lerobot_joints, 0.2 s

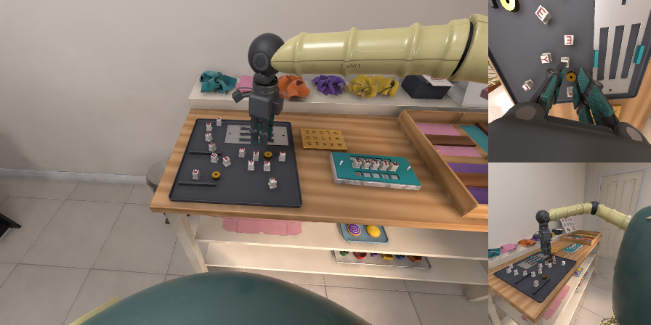R joints 112 13 79 103 110 80 1, 610 169 936, 0 0 -100, 100 -7 0, 24. Torso joints 505. Camera 124 30 1354, 63 26 -73, 37 -93 0
{"j1.pos": 112.3, "j2.pos": 12.8, "j3.pos": 78.9, "j4.pos": 103.5, "j5.pos": 110.1, "j6.pos": 79.9, "j7.pos": 0.9, "grip.pos": 22, "t1.pos": 505.1}

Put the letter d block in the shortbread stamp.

{"j1.pos": 112.5, "j2.pos": 6.3, "j3.pos": 79.3, "j4.pos": 99.4, "j5.pos": 111.2, "j6.pos": 79.2, "j7.pos": 6.0, "grip.pos": 22, "t1.pos": 505.1}
